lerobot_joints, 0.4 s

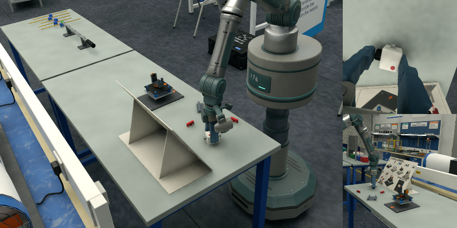R joints -18 54 95 0 31 40, 584 179 27, 0 0 -100, 38 93 0, 58. Torso joints 262. Base. Camera 1262 1044 915, -41 -72 -56, -83 55 -9
{"j1.pos": -17.9, "j2.pos": 53.5, "j3.pos": 95.3, "j4.pos": 0.1, "j5.pos": 30.8, "j6.pos": 40.0, "grip.pos": 65, "t1.pos": 262.3, "forward.pos": 0.0, "left.pos": 0.0, "turn_left.pos": 0.0}

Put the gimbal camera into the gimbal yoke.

{"j1.pos": -18.0, "j2.pos": 53.6, "j3.pos": 95.2, "j4.pos": 0.0, "j5.pos": 30.9, "j6.pos": 40.2, "grip.pos": 51, "t1.pos": 262.3, "forward.pos": 0.0, "left.pos": -0.1, "turn_left.pos": 0.0}
